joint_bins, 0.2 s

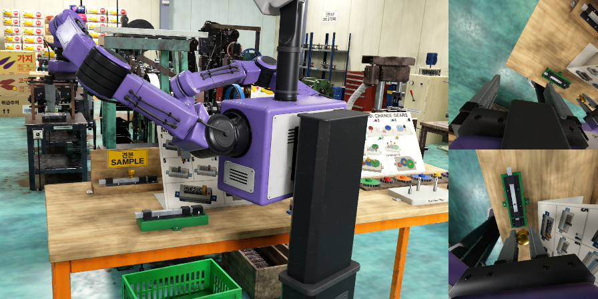R joints 117 1 83 97 -34 -98 -131, 345 110 218, 0 -1 -100, 95 -30 0, 25. L joints 162 59 36 89 -13 -130 64, 460 419 368, 0 0 -100, 0 -100 0, 94. Torso joints 770. Base. Camera -738 961 559, 71 -67 -23, -68 -73 5

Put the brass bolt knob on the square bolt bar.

109 112 121 119 106 138 115 1 128 128 128 128 128 128 128 255 128 128 128 128
